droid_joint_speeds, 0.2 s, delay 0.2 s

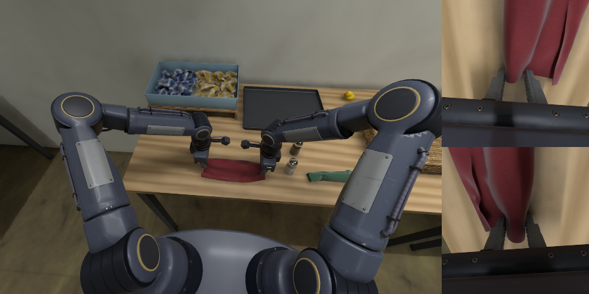R joints 3 48 16 107 -52 43 -38, 443 -130 14, 0 -1 -100, 100 0 0, 29. L joints 23 61 47 104 -75 64 -25, 453 110 14, 0 0 -100, -100 1 0, 29. Torso joints 571. Base. Head 5 55. Camera 46 6 714, 57 5 -82, 9 -100 0

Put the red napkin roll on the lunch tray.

[0.00, 0.01, 0.00, -0.01, 0.01, 0.01, -0.01, 0.79, 0.00, -0.01, 0.00, 0.02, -0.01, -0.01, 0.02, 0.79, 0.000, 0.000, 0.000, 0.00, 0.00, 0.00]
